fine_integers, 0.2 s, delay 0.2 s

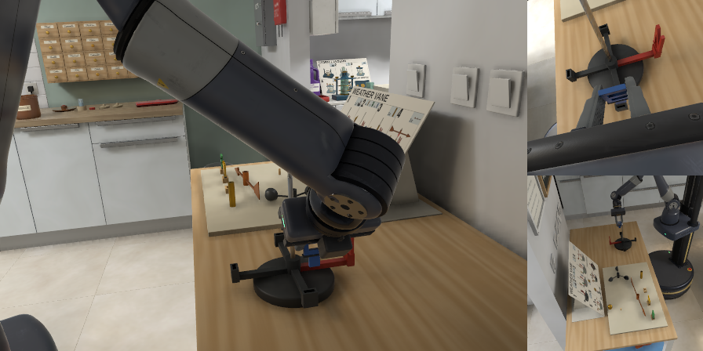R 512 -76 132, 30 68 -67, 92 -39 1, 30. Base. Camera 173 -491 399, 51 81 -30, 84 -55 -5
51154,-7640,13176,-21040,-13958,-9537,2953,0,0,0

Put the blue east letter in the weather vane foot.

50852,-7572,11072,-20967,-14019,-9506,47,-1,-9,-1
